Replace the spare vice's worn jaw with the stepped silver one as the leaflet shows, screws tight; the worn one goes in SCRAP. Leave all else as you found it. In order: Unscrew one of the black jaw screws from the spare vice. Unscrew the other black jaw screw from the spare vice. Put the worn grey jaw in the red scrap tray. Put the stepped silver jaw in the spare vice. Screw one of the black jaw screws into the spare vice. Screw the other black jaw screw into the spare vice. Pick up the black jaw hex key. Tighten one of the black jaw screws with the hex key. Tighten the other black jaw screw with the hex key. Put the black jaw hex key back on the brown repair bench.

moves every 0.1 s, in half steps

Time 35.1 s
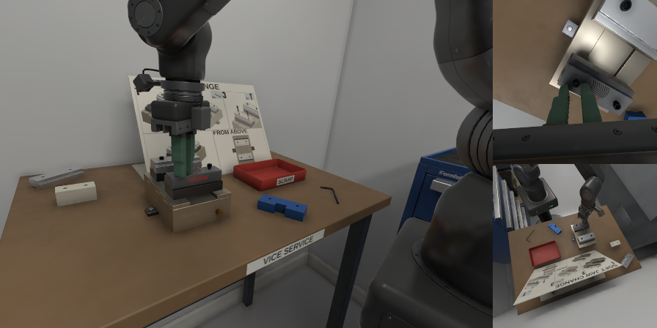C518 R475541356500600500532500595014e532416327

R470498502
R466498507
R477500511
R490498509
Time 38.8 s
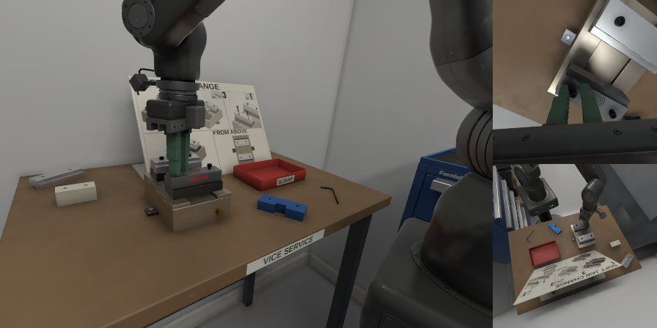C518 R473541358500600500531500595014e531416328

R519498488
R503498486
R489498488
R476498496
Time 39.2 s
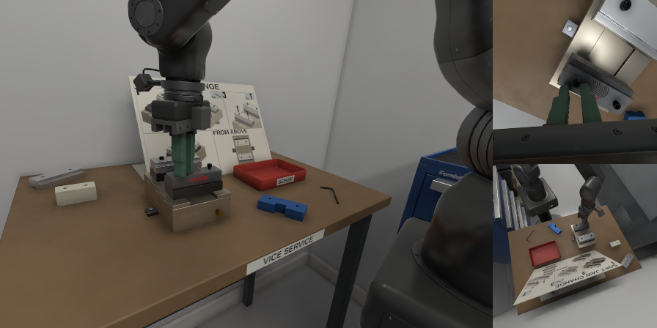C518 R475541356500600500532500595014e532416327

R464498504
R467500510
R485500512
R502498513
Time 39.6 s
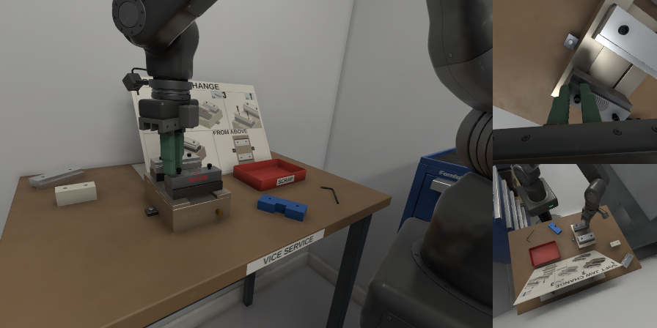C518 R469541358500600500532500595013e528418328

R515498512
R528498504
R536498494
R531498490
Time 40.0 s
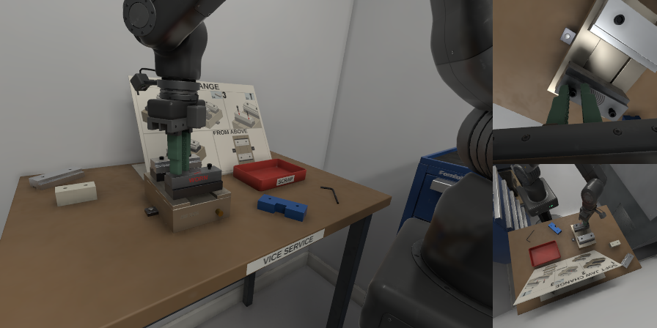C518 R472541358500600500532500595014e531416328

R517498487
R501500485
R488500487
R475498498
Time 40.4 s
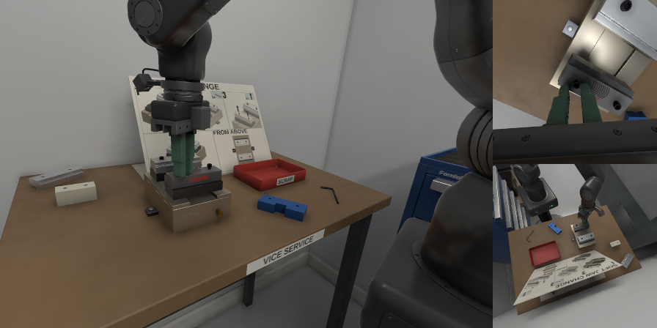C518 R475541356500600500532500595014e531416327

R466498505
R474500508
R488498511
R497498508
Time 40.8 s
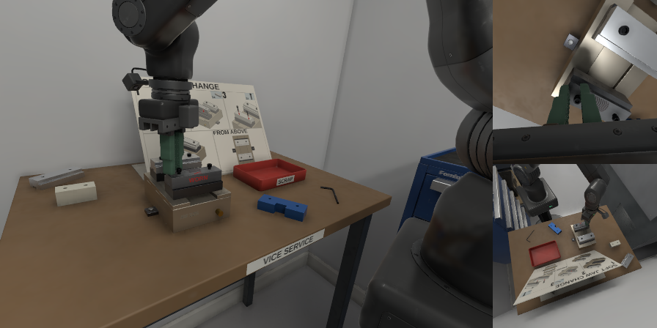C518 R469541358500600500532500595013e528418328

hold
hold
hold
R509498505
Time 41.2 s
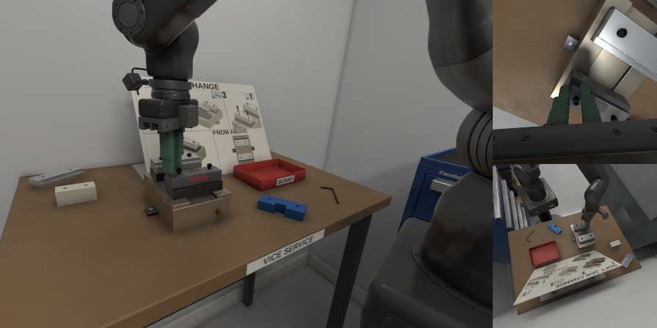C518 R469541359500600500531500595013e528418328

R516498508
R529498502
R538498494
R531498490
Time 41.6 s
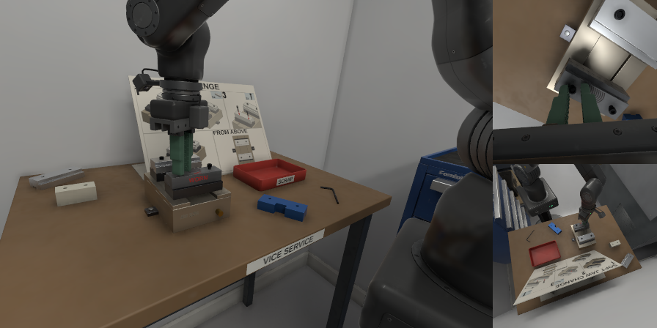C518 R474541358500600499532501595014e531416328

R515498488
R501500485
R490498486
R476498496
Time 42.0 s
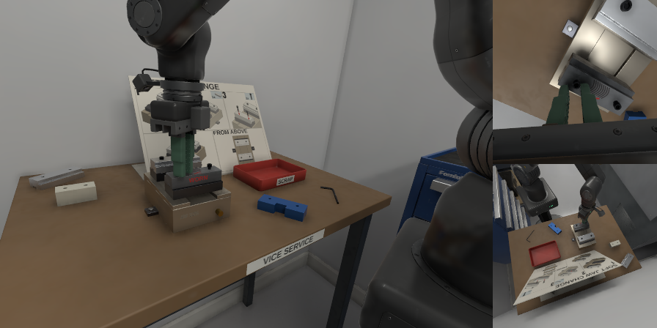C518 R474541356500600500532500595015e532416327

R466498507
R473500510
R486498510
R497498508
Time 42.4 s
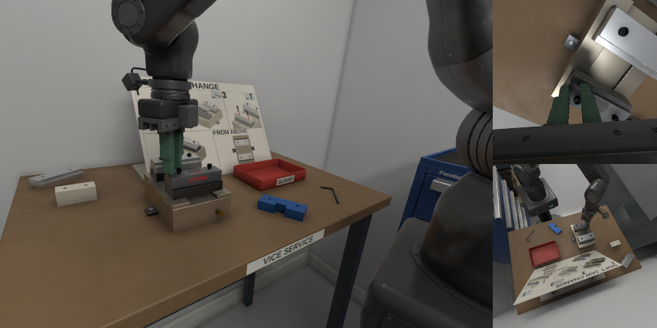C518 R469541358500600500532500595013e528418328

hold
hold
hold
R506480500504512506540
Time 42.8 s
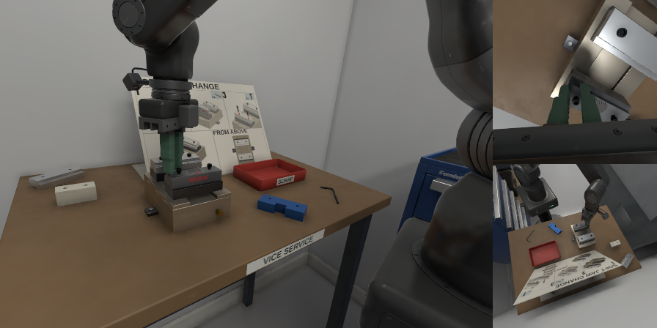C518 R469541359500600500532500595013e528418328

R512464502509526512540
R520468503513538517540
R526486505514544520540
R530498506515546522540
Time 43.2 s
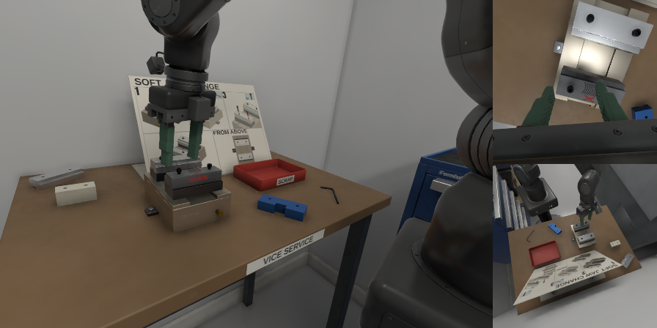C518 R473536360489599511558497581053e537413325

R532500507516546521540
R533500508514542520540
R532500505513538517531
R523500502507524511500
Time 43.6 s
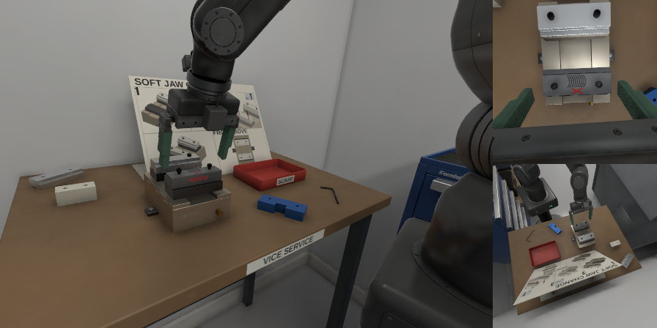C518 R480536361481595526579499561110e543410323

hold
hold
hold
R498516506
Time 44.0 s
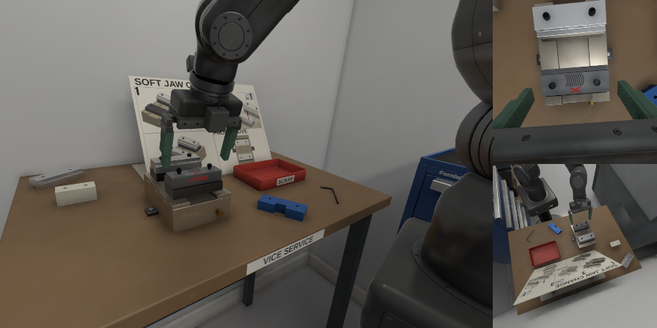C518 R480537361481595526580500560110e543409322

R494532511
R493540513
R494536511
R498522506
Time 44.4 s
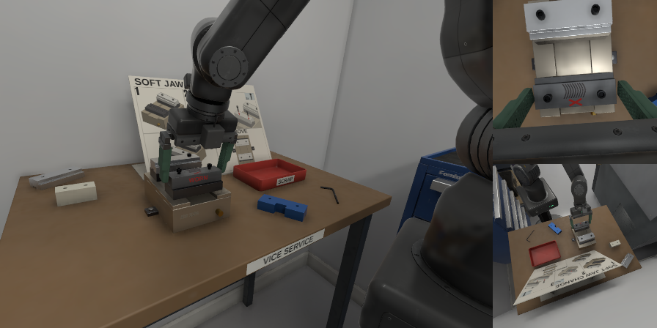C518 R478545363481595526580500560110e536413325

hold
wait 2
R502498501500500500460
R502498501500500500460
R502498501500500500460
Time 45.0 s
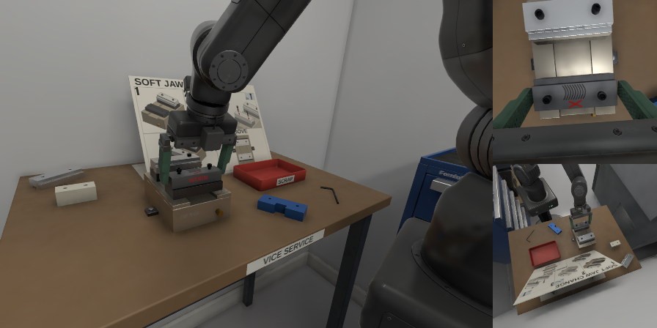C518 R478545363481595526580500560110e535414325

hold
R502500501500500500460
R502500501499500502490
R502500501499500502490
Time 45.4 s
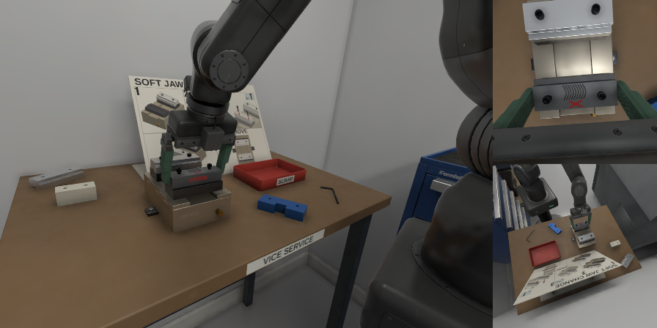C518 R478545363481595526580500560103e535414325

R502500501500500500490
hold
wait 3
R503494499
R503488499
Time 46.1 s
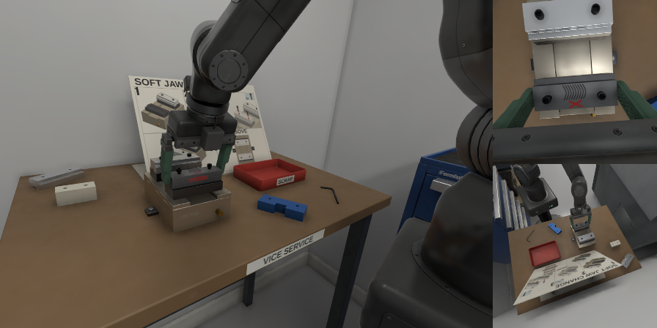C518 R478545363481595526580500560103e535413325

R502482501
R502482501
R500488500
R501494498
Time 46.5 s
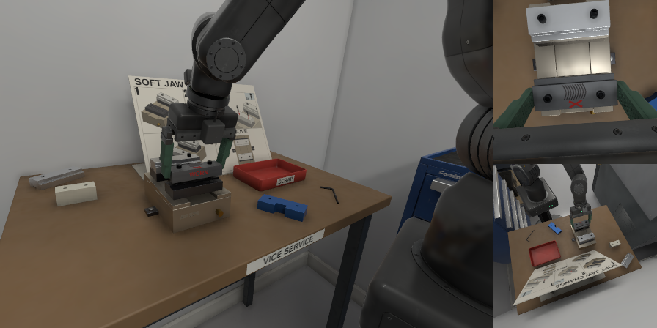C518 R478542364481595526580500560103e537412325

hold
hold
R509472510
R518448521
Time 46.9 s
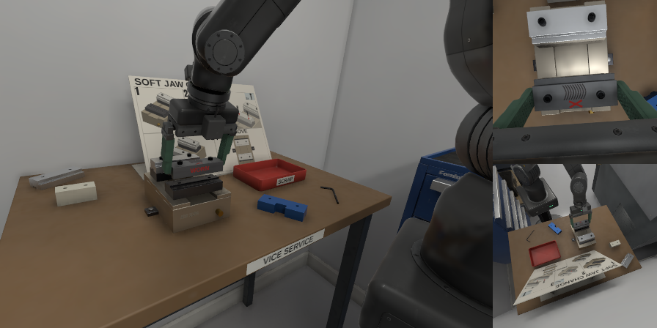C518 R479538365481595526580500560103e539411325

R540456550
R559482578
R569498592502498501500
R569498594
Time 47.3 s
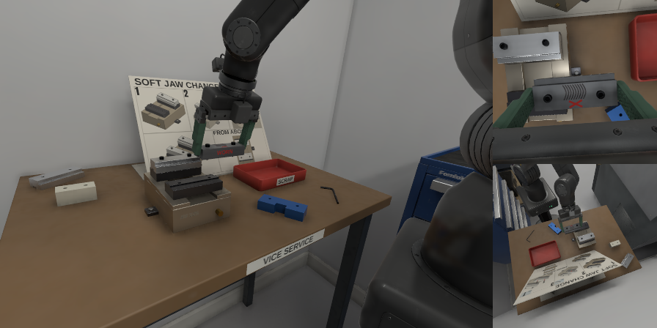C518 R491535381480595526580500561103e548408329

R571498593
R571500593
R571506593
R569514592
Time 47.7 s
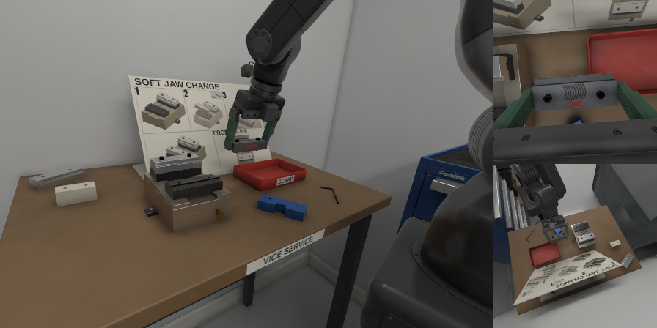C518 R506536401480595526579500561103e552409338

R568526590501498498500
R565534587
R559538580
R552536569502500501500
